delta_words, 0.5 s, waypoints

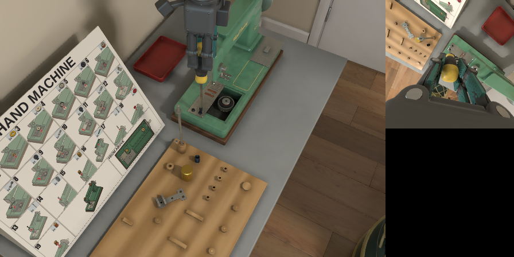R 15 591 596, 0 100 -1, 22 1 97, 28. Base. Camera 840, -1 82 57, 100 1 0

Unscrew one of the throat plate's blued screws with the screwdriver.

R near 1 cw 52 tipright 1 close 28
